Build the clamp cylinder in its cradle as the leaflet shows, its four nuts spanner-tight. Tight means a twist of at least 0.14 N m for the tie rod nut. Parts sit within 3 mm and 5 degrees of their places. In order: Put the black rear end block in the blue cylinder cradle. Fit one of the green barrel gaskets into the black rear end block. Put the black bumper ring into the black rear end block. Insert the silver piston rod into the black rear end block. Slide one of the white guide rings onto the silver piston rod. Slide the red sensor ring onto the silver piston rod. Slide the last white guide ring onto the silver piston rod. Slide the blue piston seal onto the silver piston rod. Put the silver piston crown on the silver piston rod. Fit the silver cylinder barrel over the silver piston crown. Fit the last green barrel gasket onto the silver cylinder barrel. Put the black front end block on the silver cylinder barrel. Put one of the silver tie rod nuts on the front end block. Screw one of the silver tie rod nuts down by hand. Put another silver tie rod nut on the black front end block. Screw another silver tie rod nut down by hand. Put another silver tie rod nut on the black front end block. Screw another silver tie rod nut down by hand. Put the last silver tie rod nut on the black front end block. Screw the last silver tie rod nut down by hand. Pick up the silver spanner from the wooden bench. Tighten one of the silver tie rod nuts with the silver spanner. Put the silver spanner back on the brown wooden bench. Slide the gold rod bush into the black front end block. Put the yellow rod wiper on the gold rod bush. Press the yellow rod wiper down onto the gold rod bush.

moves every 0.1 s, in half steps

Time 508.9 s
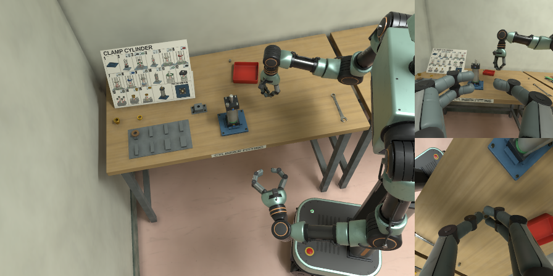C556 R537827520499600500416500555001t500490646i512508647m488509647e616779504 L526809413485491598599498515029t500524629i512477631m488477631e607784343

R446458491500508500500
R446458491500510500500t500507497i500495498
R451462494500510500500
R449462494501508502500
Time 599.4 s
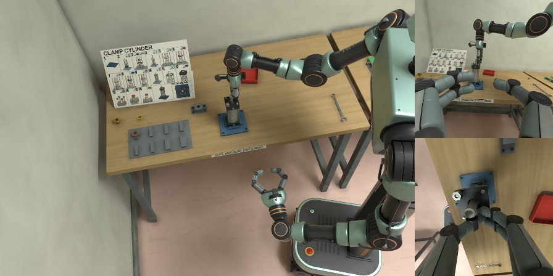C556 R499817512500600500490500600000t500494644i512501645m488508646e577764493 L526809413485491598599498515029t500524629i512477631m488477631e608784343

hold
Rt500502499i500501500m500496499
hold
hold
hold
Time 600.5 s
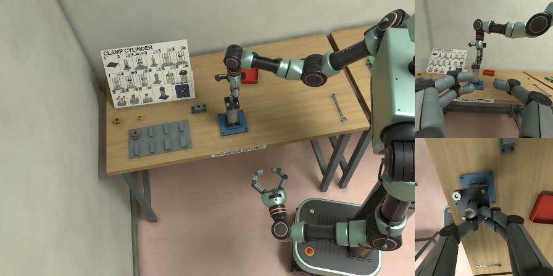C556 R499817512500600500490500600000t500494644i512501644m488508647e577764493 L526809413485491598599498515029t500524629i512477631m488477631e608784343

hold
hold
hold
hold
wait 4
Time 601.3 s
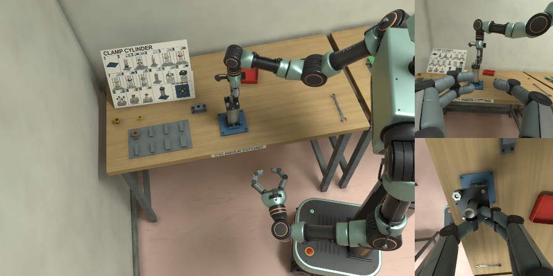C556 R499817512500600500490500600000t500494644i512501644m488508647e577764493 L526809413485491598599498515029t500524629i512477631m488477631e608784343

hold
hold
hold
hold
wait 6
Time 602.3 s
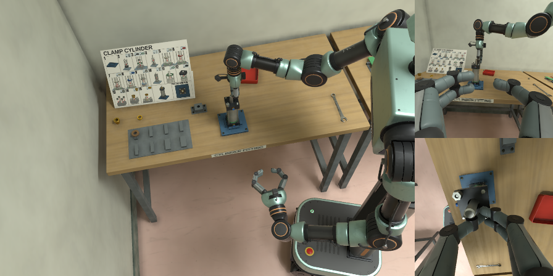C556 R499817512500600500490500600000t500494644i512501644m488508647e577764493 L526809413485491598599498515029t500524629i512477631m488477631e608784343

hold
hold
hold
Ri500501501
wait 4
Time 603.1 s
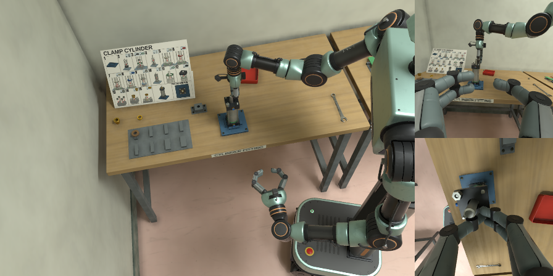C556 R499817512500600500490500600000t500494644i512500644m488507647e577764493 L526809413485491598599498515029t500524629i512477631m488477631e608784343

hold
hold
hold
hold
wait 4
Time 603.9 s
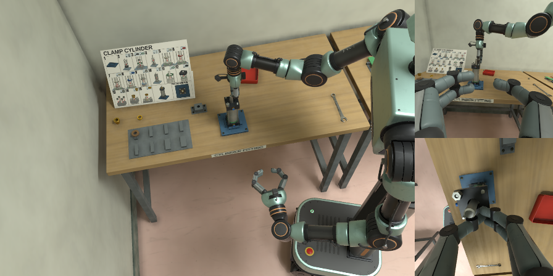C556 R499817513500600500490500600000t500494644i512500644m488507647e577764493 L526809413485491598599498515029t500524629i512477631m488477631e608784343

hold
hold
hold
hold
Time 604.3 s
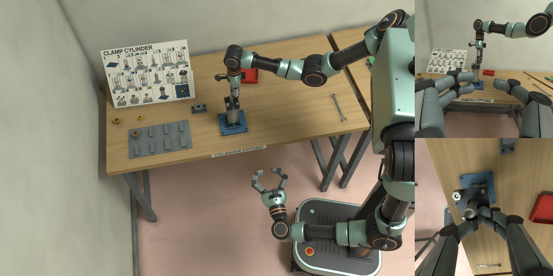C556 R499817512500600500490500600000t500494644i512500644m488507647e577764493 L526809413485491598599498515029t500524629i512477631m488477631e608784343

hold
hold
hold
hold
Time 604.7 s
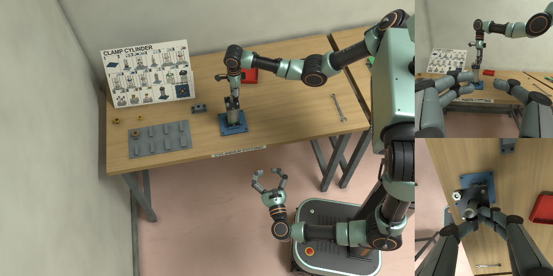C556 R499817512500600500490500600000t500494644i512500644m488507647e577764493 L526809413485491598599498515029t500524629i512477631m488477631e608784343

hold
hold
hold
hold
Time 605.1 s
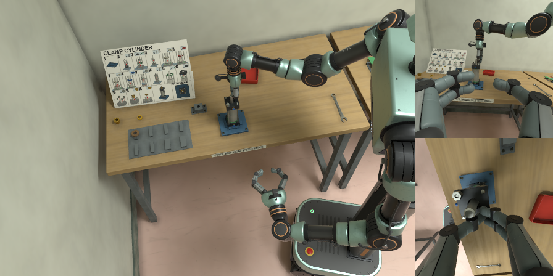C556 R499817512500600500490500600000t500494644i512500644m488507647e577764493 L526809413485491598599498515029t500524629i512477631m488477631e608784343

hold
hold
hold
hold
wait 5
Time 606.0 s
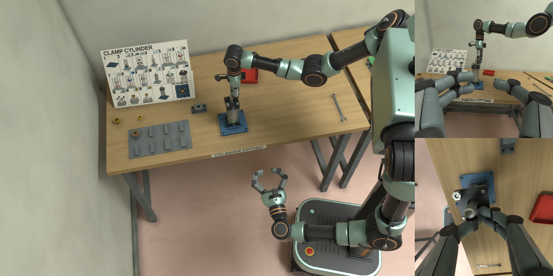C556 R499817512500600500490500600000t500494644i512500644m488507647e577764493 L526809413485491598599498515029t500524629i512477631m488477631e608784343

hold
hold
hold
hold
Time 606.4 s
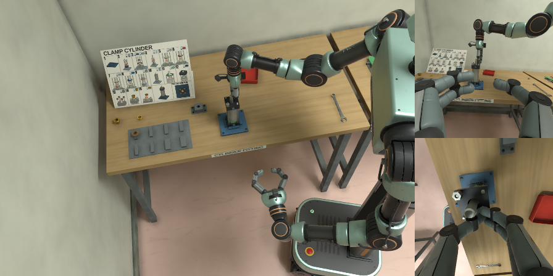C556 R499817512500600500490500600000t500494644i512500644m488507647e577764493 L526809413485491598599498515029t500524629i512477631m488477631e608784343

hold
hold
hold
hold
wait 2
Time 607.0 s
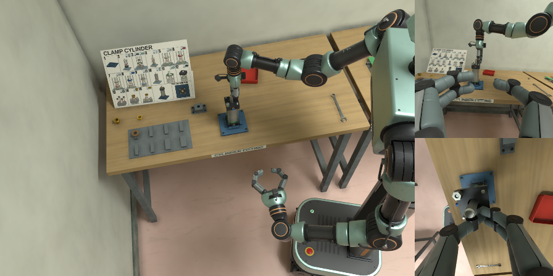C556 R499817512500600500490500600000t500494644i512500644m488507647e577764493 L526809413485491598599498515029t500524629i512477631m488477631e608784343

hold
hold
hold
hold
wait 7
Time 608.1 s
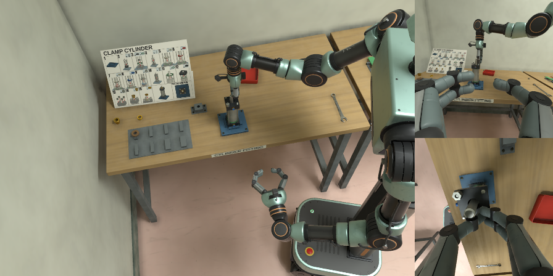C556 R499817512500600500490500600000t500494644i512500644m488508647e577764493 L526809413485491598599498515029t500524629i512477631m488477631e608784343

hold
hold
hold
hold
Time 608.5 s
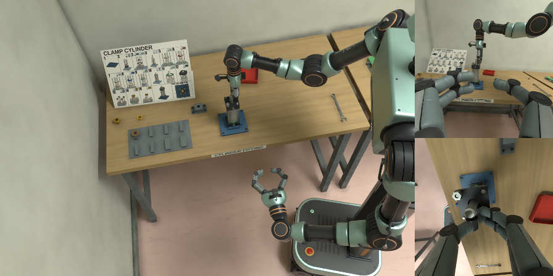C556 R499817512500600500490500600000t500494644i512500644m488508647e577764493 L526809413485491598599498515029t500524629i512477631m488477631e608784343

hold
hold
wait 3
R503500501
hold
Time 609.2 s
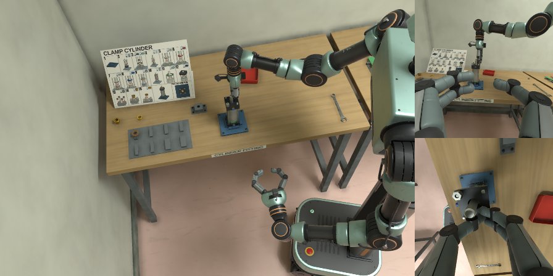C556 R499816512500600500490500600000t500494644i512500644m488508647e577764493 L526809413485491598599498515029t500524629i512477631m488477631e608784343

hold
hold
hold
hold
hold
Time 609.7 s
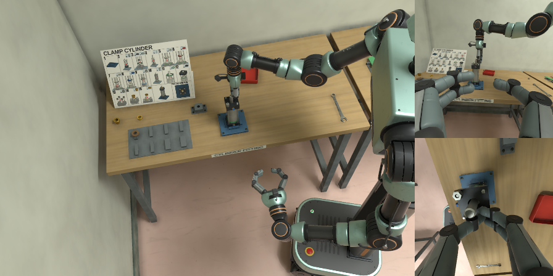C556 R499816512500600500490500600000t500494644i512500644m488507647e577764493 L526809413485491598599498515029t500524629i512477631m488477631e607784343

hold
hold
Ri500502501
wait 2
R504496501
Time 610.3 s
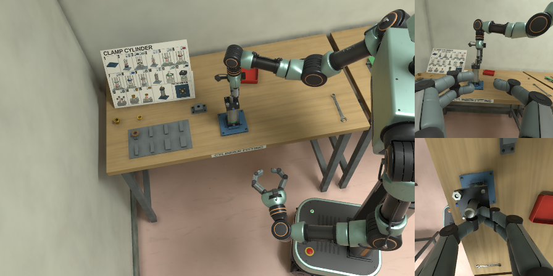C556 R499817512500600500490500600000t500494644i512499644m488507647e577764493 L526809413485491598599498515029t500524629i512477631m488477631e607784343

R504492501
R504490501
R503486501
R503486501t500500501i500504501m500498498
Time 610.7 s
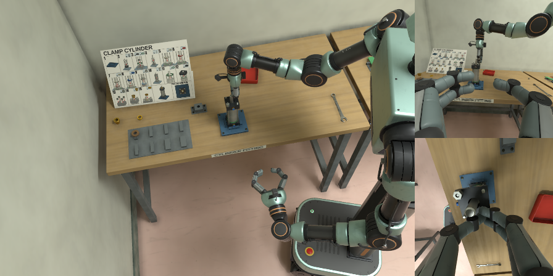C556 R499816512500600500490500600000t500496643i512499644m488506646e577765493 L526809413485491598599498515029t500524629i512477631m488477631e608784343

R503486501t500495502i500508502m500502500
R502490499t500491502i500511502m500507501
R502492499t500493501m500505501
R502494499t500492501i500509501m500507501
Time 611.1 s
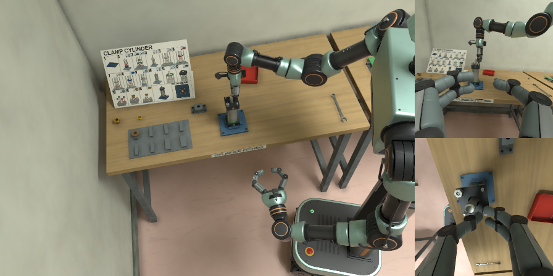C556 R499814513500600500490500600002t500490645i512508646m488509646e577764493 L526809413485491598599498515029t500524629i512477631m488477631e608784343

Rm500505500
hold
hold
hold
hold
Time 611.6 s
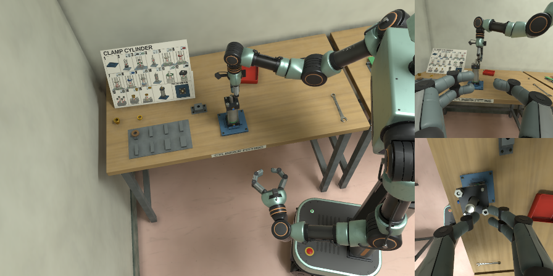C556 R499813513500600500490500600014t500484646i512515647m488515647e577764493 L526809413485491598599498515029t500524629i512477631m488477631e608784343

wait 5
R502498499500498500500i500501500
R502498499500492500500
R500498500501484502500
R502498499501476502500
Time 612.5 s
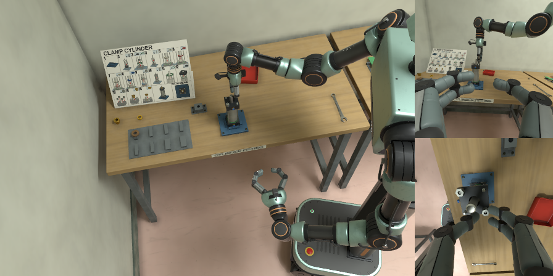C556 R499813513499600500482500598015t500484646i512516647m488515647e577764493 L526809413485491598599498515029t500524629i512477631m488477631e608784343

R502500499500470500500
R503500501500466500500
R503500501500464500500
R502500499500464500500
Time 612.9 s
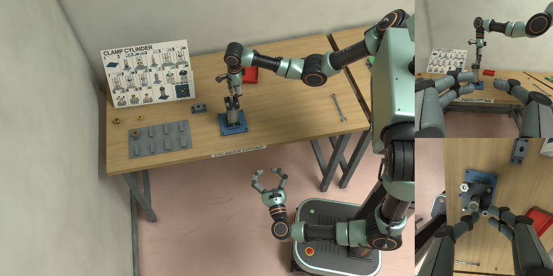C556 R499814513499600500459500591015t500484646i512516647m488515647e577764493 L526809413485491598599498515029t500524629i512477631m488477631e608784343

R502500499500464500500
R504500499500464500500
R504502499500466500500
R504504499500470500500
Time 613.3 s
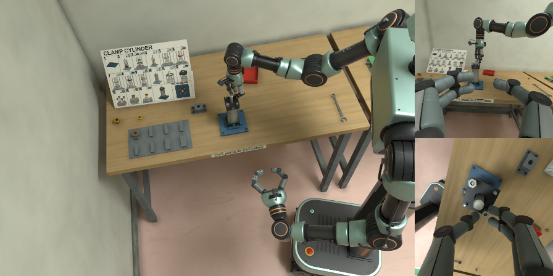C556 R499814512499600500439500579015t500484646i512516647m488515647e577765493 L526809413485491598599498515029t500524629i512477631m488477631e607784343

R502506499500474500500
R502506499500478500500
R502506499500480500500
R502506499500482500500
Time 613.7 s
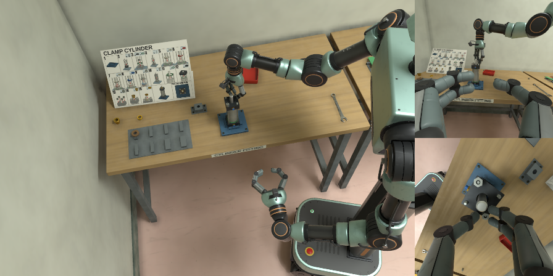C556 R500816512500600500425500566015t500484646i512516647m488515647e577765493 L526809413485491598599498515029t500524629i512477631m488477631e608784343

R502504499500486500500
R502502499500488500500
hold
hold
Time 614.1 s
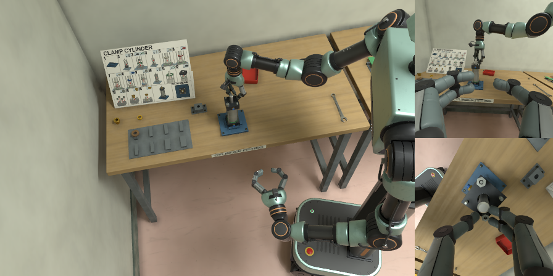C556 R500817512500600500421500561015t500484646i512516647m488515647e577764493 L526809413485491598599498515029t500524629i512477631m488477631e608784343

hold
hold
R504498501
hold
hold
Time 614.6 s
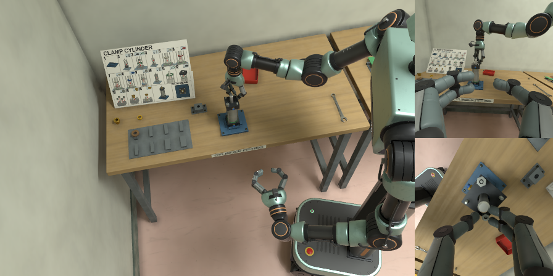C556 R500817512500600500421500561015t500484646i512516647m488515647e577765493 L526809413485491598599498515029t500524629i512477631m488477631e608784343

R502498499
hold
hold
R503498501i500499500
Rt500505500i500495500m500496500
